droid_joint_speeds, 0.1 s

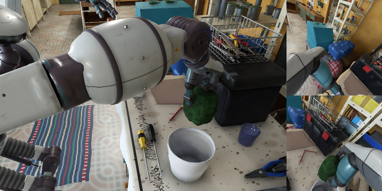R joints -3 130 49 88 117 -56 4, 829 -328 262, 1 0 -100, 92 39 1, 51, tips 21 13 153, 22 112 155, 8 56 78. L joints 54 123 19 134 94 -65 136, 571 299 365, 59 -47 -65, -48 -86 17, 119, tips 21 13 152, 30 -130 154, 6 -130 154. Torso joints 287. Camera 557 -824 648, 14 80 -58, 99 -17 0

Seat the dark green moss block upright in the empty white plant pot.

[0.10, -0.23, -0.04, 0.04, -0.02, -0.11, -0.16, 0.70, 0.000, 0.000, 0.000, 0.000, 0.000, 0.000, 0.000, 0.000, 0.000, 0.01, 0.00, 0.00, 0.00, 0.00, 0.00, 0.00, 0.00, 0.000, 0.000, 0.000, 0.000, 0.000, 0.000, 0.000, 0.000, 0.000, 0.000]
